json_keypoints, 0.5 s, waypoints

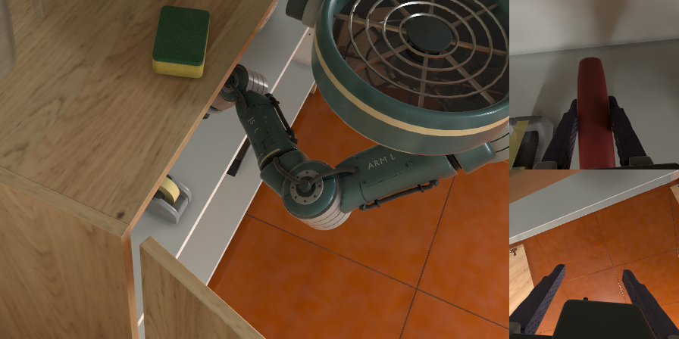R 261 -24 250, -3 7 -100, -43 -90 -5, 80. L 528 172 88, 77 0 -63, 0 -100 0, 35. Camera 135 840 1056, 14 -54 -83, -91 -40 11
{"right": {"points": [264.5, -32.9, 369.3, 282.8, 20.8, 252.3, 239.8, -69.3, 246.9]}, "left": {"points": [435.7, 172.2, 164.4, 528.3, 144.3, 88.2, 528.5, 199.6, 88.3]}}

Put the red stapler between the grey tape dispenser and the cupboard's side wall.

{"right": {"points": [264.3, -32.4, 369.2, 282.7, 21.2, 252.2, 239.7, -68.9, 246.9]}, "left": {"points": [390.0, 309.1, 195.1, 483.0, 301.6, 119.0, 482.4, 322.1, 119.0]}}
